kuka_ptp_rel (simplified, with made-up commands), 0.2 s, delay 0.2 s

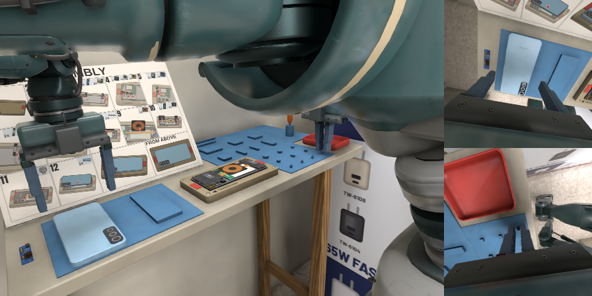R joints 70 68 -87 135 -107 84 -23, 307 -240 21, 0 0 -100, -100 -1 0, 12. L joints 86 79 -92 122 -94 86 43, 362 341 74, 0 0 -100, 1 -100 0, 92. Torso joints 378. Base. Camera -116 395 271, 77 -56 -31, -60 -80 -6

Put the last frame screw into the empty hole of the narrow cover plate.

R: GRIP(0.0)
